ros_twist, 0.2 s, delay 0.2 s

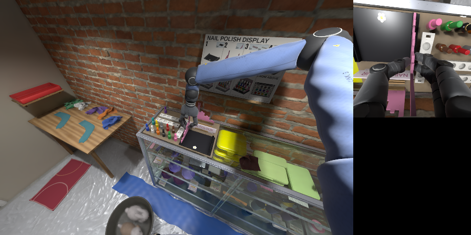R 735 -82 1191, 1 3 -100, 40 92 3, 4, tips 0 -14 176, 15 13 178, -15 12 178. Base. Head 0 40. Camera 144 -6 1771, 76 0 -65, 0 -100 0

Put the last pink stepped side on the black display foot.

twist: {linear: {x: 0.000, y: 0.000, z: 0.000}, angular: {x: 0.00, y: 0.00, z: 0.00}}
gripper: {position: 0.021}
thumb: {thumb_x: 0.000, thumb_y: -0.016, thumb_z: 0.005}
index: {index_x: 0.000, index_y: 0.013, index_z: 0.000}
middle: {middle_x: 0.000, middle_y: 0.018, middle_z: -0.001}
cmd_vel: {linear: {x: 0.000, y: 0.000}, angular: {z: 0.00}}
head: {pan: 0.00, tilt: 0.00}
